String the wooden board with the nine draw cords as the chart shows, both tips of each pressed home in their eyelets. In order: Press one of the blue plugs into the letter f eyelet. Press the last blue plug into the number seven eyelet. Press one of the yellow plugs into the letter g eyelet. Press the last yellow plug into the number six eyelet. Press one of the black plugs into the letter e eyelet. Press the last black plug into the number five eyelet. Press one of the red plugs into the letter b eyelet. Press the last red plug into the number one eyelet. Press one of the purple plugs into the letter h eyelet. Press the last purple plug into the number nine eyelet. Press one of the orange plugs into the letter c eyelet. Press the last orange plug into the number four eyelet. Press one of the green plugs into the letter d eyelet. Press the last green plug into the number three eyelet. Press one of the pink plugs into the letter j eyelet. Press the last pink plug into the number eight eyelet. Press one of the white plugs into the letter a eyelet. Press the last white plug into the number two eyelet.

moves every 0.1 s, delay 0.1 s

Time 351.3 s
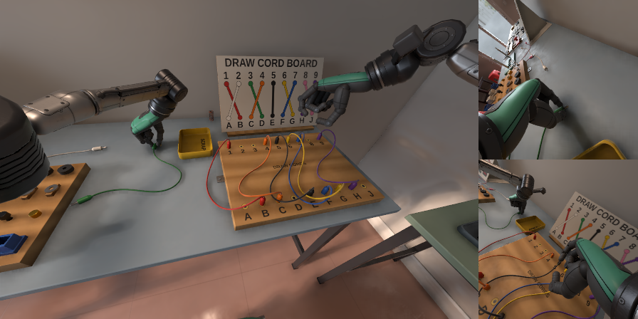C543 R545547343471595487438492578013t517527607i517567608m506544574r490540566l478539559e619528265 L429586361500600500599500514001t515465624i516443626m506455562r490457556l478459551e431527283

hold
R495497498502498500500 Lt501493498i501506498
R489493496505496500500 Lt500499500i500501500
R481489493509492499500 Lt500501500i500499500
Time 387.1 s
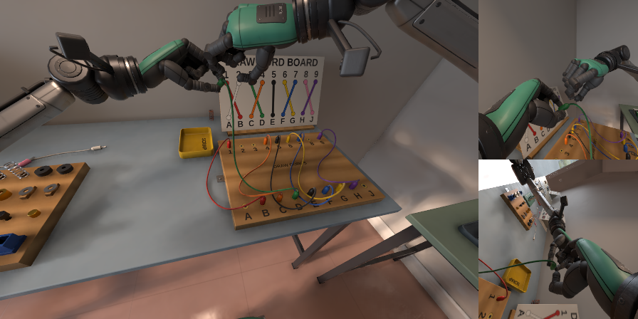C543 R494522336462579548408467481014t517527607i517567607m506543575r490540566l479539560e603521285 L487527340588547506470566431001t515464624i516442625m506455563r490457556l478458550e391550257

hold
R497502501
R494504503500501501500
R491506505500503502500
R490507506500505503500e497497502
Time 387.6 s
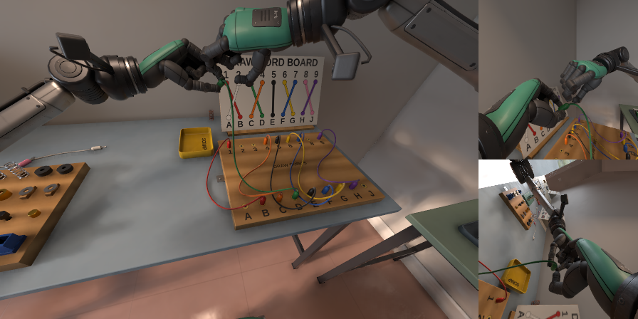C543 R492524337462579548408466482014t517527607i517567607m506543575r490540566l479539560e603522285 L487527340588547506470566431001t515464624i516442625m506455563r490457556l478458550e391550257

R491507505499506505500
R494506504497507508500
R497505503497506508500
R499503502498504506500
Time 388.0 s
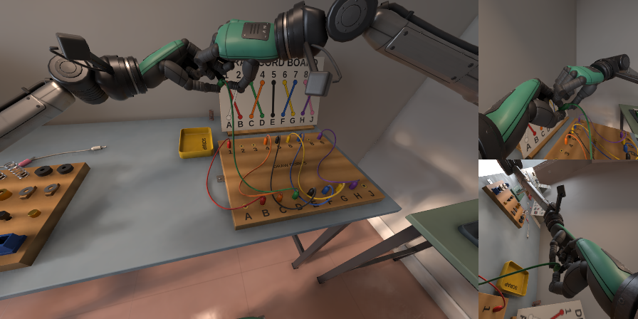C543 R488527339459577549410458492014t517527607i517567607m506543575r490540566l479539560e603522286 L487527340588547506470566431001t515464624i516442625m506455563r490457556l478458550e391550257

R500501501499502503500
R500500500
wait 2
Rt500501500i500498501
Rt500504500i500496501
Ri501495500
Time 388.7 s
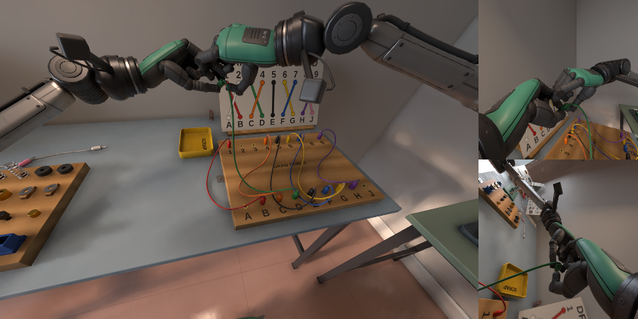C543 R488527340458576549411454495013t517527607i517567608m506543575r490540566l479539560e603523285 L487527340588547506470566431001t515464624i516442625m506455563r490457556l478458550e391550257

Rt501503500i501494500
Rt501502500i501495500
Rt500502500i500495500
Rt500502500i501495500
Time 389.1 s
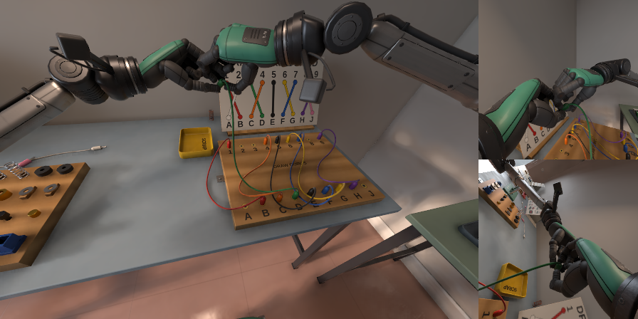C543 R488527340458576549411454495006t518531607i518560608m506543575r490540566l479539560e603523285 L487527340588547506470566431001t515464624i516442625m506455563r490457556l478458550e391550257

Rt500499500i501494500
Rt500499499i500499499
Rt500504498i500497497m500500499r500500499l500500499
R500500500t501509496i501494495m500500497r500500497l501500497
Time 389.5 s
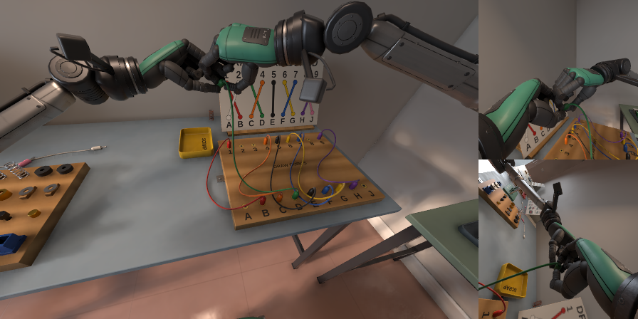C543 R488527340458576549411454495004t518531607i519557609m506543575r490540566l479539560e603523285 L487528340588547506470566431001t515464624i516442625m506455563r490457556l478458550e391550257

Rt501510495i502492495
Rt501508496m500500497r500500497l501501497
Rt501509496i502490495m500500497r500500497
Ri501490495m500500497l500500498
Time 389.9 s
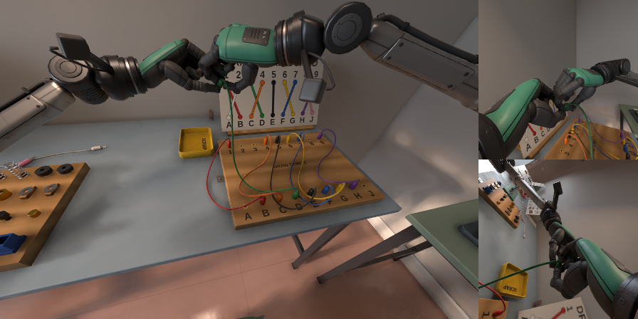C543 R488527340458576549411454495002t518534606i519557608m506544571r490540562l479539557e603523285 L487527340588547506470566431001t515465624i516442625m506455563r490457556l478458550e391550257

Rm500500497r500500497l500500498
hold
Rm500500497r500501497l500501498
hold
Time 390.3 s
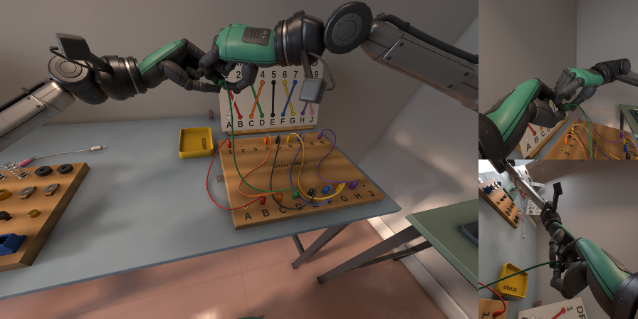C543 R488527340458576549411454494002t518534606i518557608m507544567r490540558l479540553e603523285 L487527340588547506470566431001t515465624i516442625m506455563r490457556l478458550e391550257

R500500500m500500497l500501498
R500500501500501500500
Rm500501498r500501499l500501499
hold
hold
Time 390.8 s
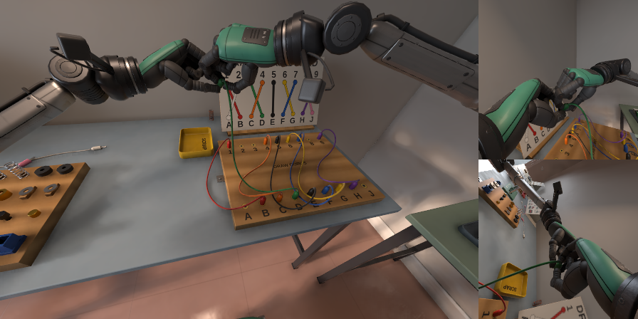C543 R488527340458576550411454495002t518534606i518557608m507544564r490541557l478541552e603522285 L487527340588547506470566431001t515465624i516442625m506455563r490457556l478458550e391550257

Rr500502499 Lt501495499i501506498
Lt501500500i500501500
Lt500501500i500499500
Lt500502500i500499500
Lt500502500i500498500
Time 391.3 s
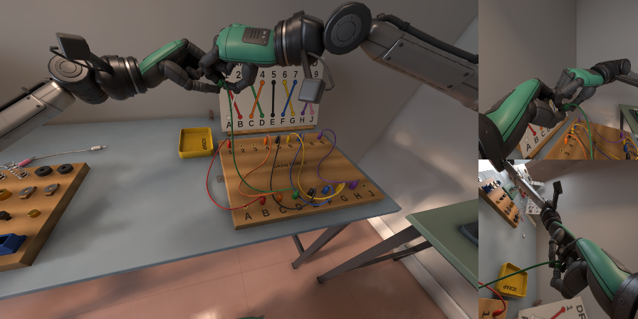C543 R488527340458576550411454495002t518534606i518557608m507545563r490543556l478542551e603522285 L487527340588547506470566431003t515466624i516440625m506455563r490457556l478458550e391550257

Lt500503500i499498500
Lt500505500i499495500m500501504r500502504l500502503
Lr500501503l500501503
Lm500501508r500502507l501502505
Lr500500504l501501503
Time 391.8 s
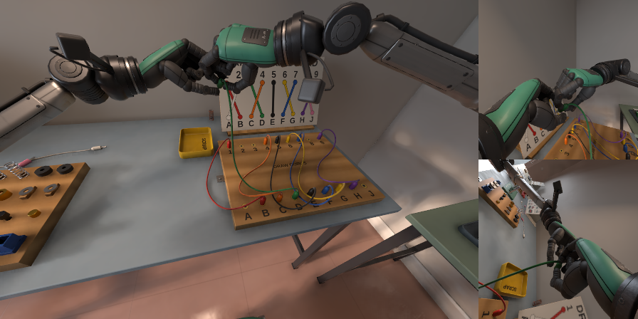C543 R488527340458576550411454495002t518534606i518557608m507545563r490543556l478542551e603523285 L487527340588547506470566431010t515471624i515436625m506456566r490458558l478459553e391550257

Lm500500505r500500504
Lr500500502l501501503
L500500500m500500502r500500502
L500500501m500499502
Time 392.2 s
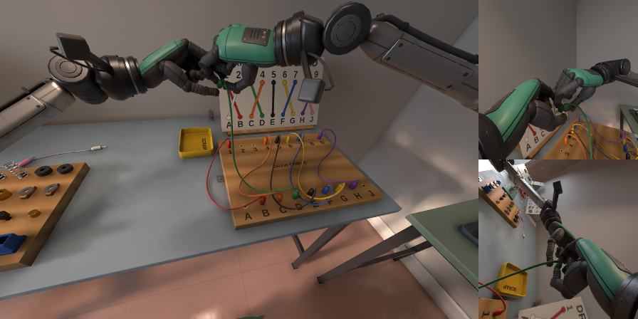C543 R488527340458576550411454495002t518534606i518557608m507545563r490543556l478542551e603523285 L487527340588547506470566431011t515472624i515434625m507457572r490459564l479461557e391550257

L498503504r500501501l500500502
L495507509r500501501
L491510514r500501501
L487510516e505504503
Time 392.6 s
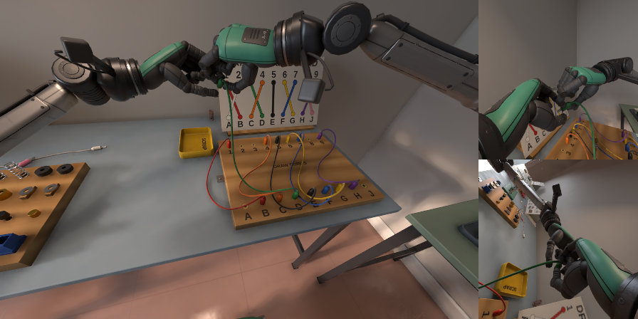C543 R488527340458576550411454495002t518534606i518557608m507545563r490543556l478542551e603523285 L486529342588547506470566431011t515472624i515434625m507456574r490459565l479461559e392551258

L485506513
L485501508
L490499504
L495498501
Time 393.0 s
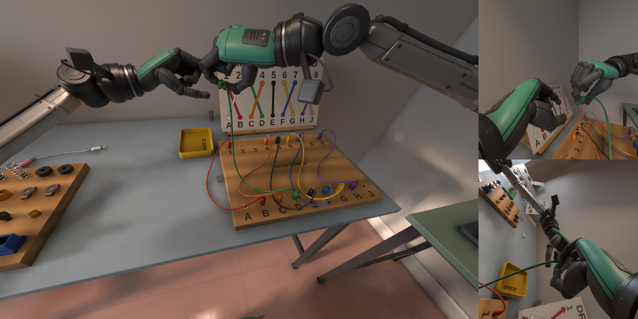C543 R488528340458576550411454495002t518534606i518557608m507545563r490543556l478542551e603523285 L480532348588547506470566431011t515472624i515434625m507456574r490460566l479461560e394553259

hold
hold
hold
L495497499
